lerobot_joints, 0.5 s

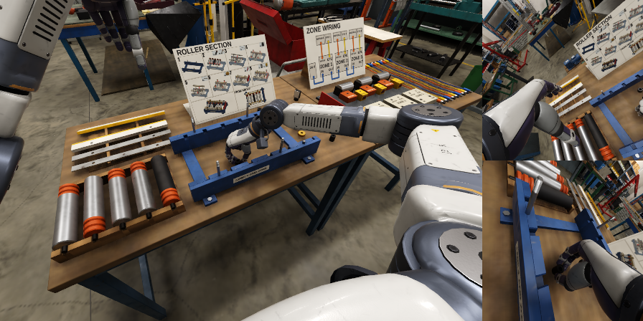R joints 74 60 -88 95 93 -44 -20, 570 -255 24, 0 0 -100, 64 77 0, 13, tips 15 33 124, 24 63 126, 7 58 125, -10 41 65, -22 39 59. L joints 95 -6 -45 65 37 -111 47, 623 -51 391, 0 0 -100, -100 0 0, 96, tips 15 12 123, 21 -106 124, 4 -106 125, -13 -107 122, -28 -104 102. Torso joints 684. Base. Camera 121 -36 546, 61 -31 -72, -45 -89 0
{"right_j1.pos": 74.1, "right_j2.pos": 60.3, "right_j3.pos": -88.1, "right_j4.pos": 95.3, "right_j5.pos": 93.1, "right_j6.pos": -43.6, "right_j7.pos": -20.5, "right_grip.pos": 13, "right_thumb_x.pos": 15.1, "right_thumb_y.pos": 33.1, "right_thumb_z.pos": 124.4, "right_index_x.pos": 23.9, "right_index_y.pos": 63.0, "right_index_z.pos": 125.5, "right_middle_x.pos": 6.5, "right_middle_y.pos": 58.3, "right_middle_z.pos": 125.5, "right_ring_x.pos": -10.0, "right_ring_y.pos": 40.5, "right_ring_z.pos": 65.4, "right_little_x.pos": -21.6, "right_little_y.pos": 39.0, "right_little_z.pos": 59.2, "left_j1.pos": 94.8, "left_j2.pos": -5.5, "left_j3.pos": -45.2, "left_j4.pos": 65.5, "left_j5.pos": 37.1, "left_j6.pos": -110.9, "left_j7.pos": 46.9, "left_grip.pos": 100, "left_thumb_x.pos": 15.0, "left_thumb_y.pos": 12.0, "left_thumb_z.pos": 123.1, "left_index_x.pos": 21.1, "left_index_y.pos": -105.6, "left_index_z.pos": 124.2, "left_middle_x.pos": 4.0, "left_middle_y.pos": -106.2, "left_middle_z.pos": 125.3, "left_ring_x.pos": -12.6, "left_ring_y.pos": -106.9, "left_ring_z.pos": 121.5, "left_little_x.pos": -28.2, "left_little_y.pos": -104.4, "left_little_z.pos": 102.2, "t1.pos": 684.1, "forward.pos": 0.0, "left.pos": 0.0, "turn_left.pos": 0.0}

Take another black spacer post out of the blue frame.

{"right_j1.pos": 75.0, "right_j2.pos": 60.6, "right_j3.pos": -87.6, "right_j4.pos": 95.7, "right_j5.pos": 93.5, "right_j6.pos": -44.8, "right_j7.pos": -20.2, "right_grip.pos": 0, "right_thumb_x.pos": 15.7, "right_thumb_y.pos": 44.9, "right_thumb_z.pos": 120.8, "right_index_x.pos": 22.8, "right_index_y.pos": 56.8, "right_index_z.pos": 123.6, "right_middle_x.pos": 5.5, "right_middle_y.pos": 52.7, "right_middle_z.pos": 123.0, "right_ring_x.pos": -9.9, "right_ring_y.pos": 40.5, "right_ring_z.pos": 59.8, "right_little_x.pos": -20.0, "right_little_y.pos": 40.0, "right_little_z.pos": 54.4, "left_j1.pos": 94.8, "left_j2.pos": -5.5, "left_j3.pos": -45.2, "left_j4.pos": 65.6, "left_j5.pos": 37.1, "left_j6.pos": -110.9, "left_j7.pos": 47.0, "left_grip.pos": 100, "left_thumb_x.pos": 15.0, "left_thumb_y.pos": 12.0, "left_thumb_z.pos": 123.1, "left_index_x.pos": 21.1, "left_index_y.pos": -105.6, "left_index_z.pos": 124.2, "left_middle_x.pos": 4.0, "left_middle_y.pos": -106.2, "left_middle_z.pos": 125.3, "left_ring_x.pos": -12.6, "left_ring_y.pos": -106.9, "left_ring_z.pos": 121.5, "left_little_x.pos": -28.2, "left_little_y.pos": -104.4, "left_little_z.pos": 102.2, "t1.pos": 684.1, "forward.pos": 0.0, "left.pos": 0.0, "turn_left.pos": 0.0}
